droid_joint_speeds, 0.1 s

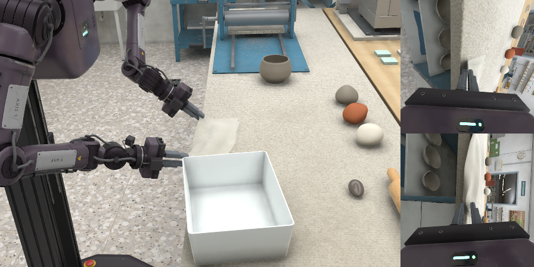R joints -16 28 -62 100 40 0 103, 357 -7 10, 87 38 -31, 28 12 95, 15. L joints 45 66 -122 119 51 -45 -26, 389 250 25, 77 0 -64, 64 0 77, 3. Torso joints 845. Camera 516 -1153 721, -8 88 -48, 100 7 -5

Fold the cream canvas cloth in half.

[0.04, -0.03, 0.02, 0.00, -0.04, -0.06, -0.01, 0.90, 0.00, 0.00, 0.00, 0.00, 0.00, 0.00, 0.00, 0.95, 0.000]
